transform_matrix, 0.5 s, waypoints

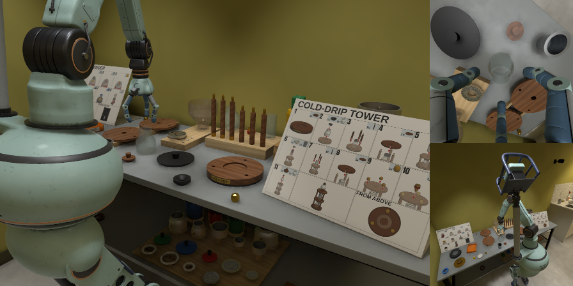R 366 138 141, 0 0 -100, 0 100 0, 85, tips 0 -50 147, 44 25 147, -44 25 147. Base. Camera -509 -752 473, 79 51 -34, 55 -84 0
matrix: -1.000 0.000 0.000 0.366 0.000 1.000 0.000 0.138 0.000 0.000 -1.000 0.141; gripper: 0.085; thumb: 0.000 -0.050 0.147; index: 0.044 0.025 0.147; middle: -0.044 0.025 0.147
base: 0.000 0.000 0.000

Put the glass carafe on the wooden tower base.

matrix: -1.000 0.000 0.000 0.368 0.000 1.000 0.000 0.137 0.000 0.000 -1.000 0.119; gripper: 0.063; thumb: 0.000 -0.039 0.146; index: 0.030 0.017 0.145; middle: -0.030 0.017 0.145
